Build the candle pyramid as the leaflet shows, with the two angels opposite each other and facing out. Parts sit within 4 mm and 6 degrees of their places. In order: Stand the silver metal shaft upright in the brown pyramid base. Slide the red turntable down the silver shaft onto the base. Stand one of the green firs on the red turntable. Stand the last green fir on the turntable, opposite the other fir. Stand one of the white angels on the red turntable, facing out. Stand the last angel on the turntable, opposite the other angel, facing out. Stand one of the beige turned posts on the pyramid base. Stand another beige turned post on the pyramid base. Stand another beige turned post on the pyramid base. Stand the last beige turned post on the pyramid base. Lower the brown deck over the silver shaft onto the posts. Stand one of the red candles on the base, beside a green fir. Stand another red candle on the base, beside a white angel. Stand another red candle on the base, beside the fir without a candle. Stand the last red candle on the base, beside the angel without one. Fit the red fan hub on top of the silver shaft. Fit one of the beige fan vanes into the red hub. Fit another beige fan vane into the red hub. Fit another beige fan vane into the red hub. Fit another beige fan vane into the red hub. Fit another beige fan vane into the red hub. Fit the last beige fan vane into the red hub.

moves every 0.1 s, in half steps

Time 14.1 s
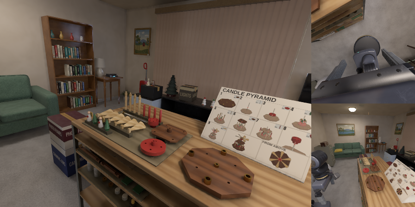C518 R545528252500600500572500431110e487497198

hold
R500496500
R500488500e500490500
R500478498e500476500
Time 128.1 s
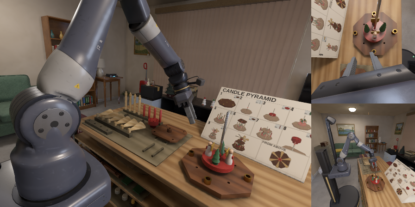C518 R542562401543589486468500405042e473456362

R454492573503464506500
R454492573501464508500
R452492572501464508500
R452492570501464506500
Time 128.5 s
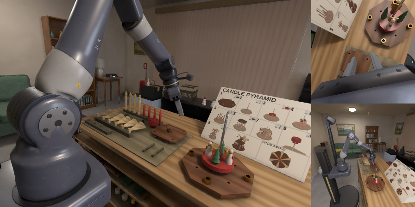C518 R532561417540592498495500400042e468456364

R452492570501464506500
R452492570501466508500
R453492568501466508500
R453490568499464508500
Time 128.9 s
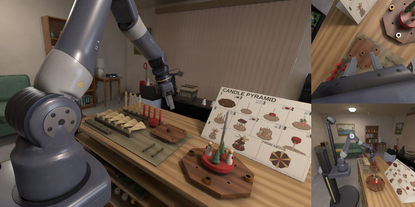C518 R521559432535594507521500402042e465456368

R450490570499464508500
R450492570499464506500
R451492568499464506500
R451492568497464508500
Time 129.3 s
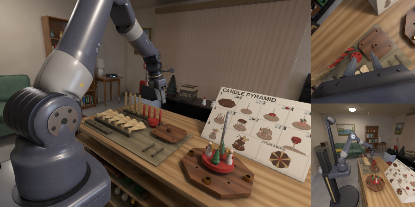C518 R510557448527595514547500412042e463459373

R453492568497466508500
R453492568497466506500
R451490568497464506500
R451490566495464505500
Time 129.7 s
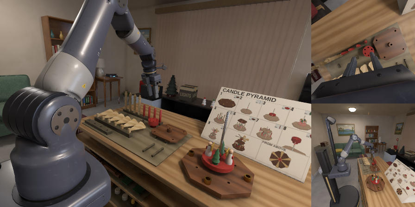C518 R500556464518597517569500428042e462463381

R451492566495464505500
R453492566495466505500
R453492566496464503500
R451494566496466503500
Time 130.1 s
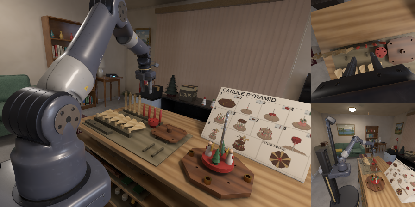C518 R489554479511598517586499449042e460470390

R451498566497472504500
R456502561498478502500
R465508548500488502500
R478512531500496502500
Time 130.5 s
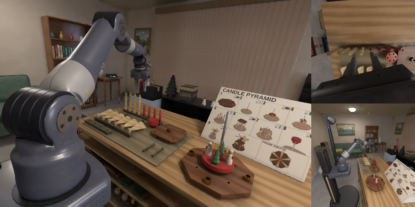C518 R480555492507598516592500461042e458480400

R490514515500498500500
R495516505
R498514500
R500508498
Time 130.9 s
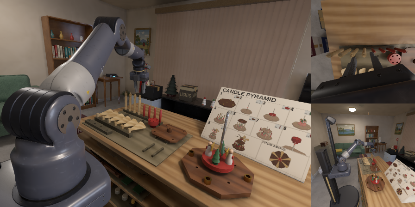C518 R479559493507598516592500461042e458483403

R500502498
hold
hold
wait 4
R501496494
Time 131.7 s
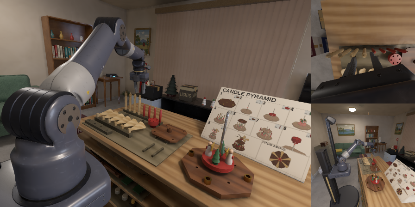C518 R479559493507598516592500461042e458484403

hold
R503496494
hold
hold
